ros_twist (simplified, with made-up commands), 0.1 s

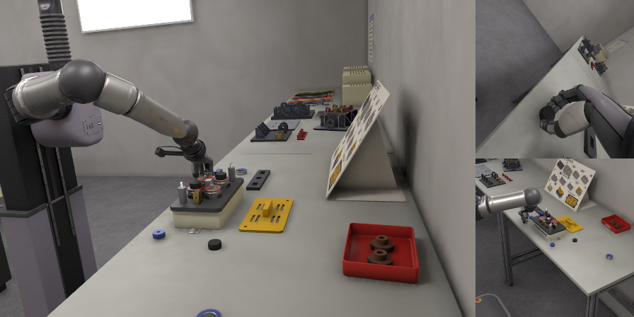R 432 38 17, 0 0 -100, 5 100 0, 22, tips 12 21 104, 20 56 106, 5 55 105, -8 34 55. Base. Camera 856 -994 380, -28 93 -25, 96 27 -8

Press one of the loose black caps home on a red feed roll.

twist: {linear: {x: 0.035, y: -0.077, z: 0.166}, angular: {x: 0.00, y: 0.00, z: 0.09}}
gripper: {position: 0.007}
thumb: {thumb_x: 0.000, thumb_y: 0.000, thumb_z: 0.000}
index: {index_x: 0.000, index_y: 0.000, index_z: 0.000}
middle: {middle_x: 0.000, middle_y: -0.010, middle_z: -0.005}
ring: {ring_x: 0.000, ring_y: 0.000, ring_z: 0.000}
cmd_vel: {linear: {x: 0.000, y: 0.000}, angular: {z: 0.00}}
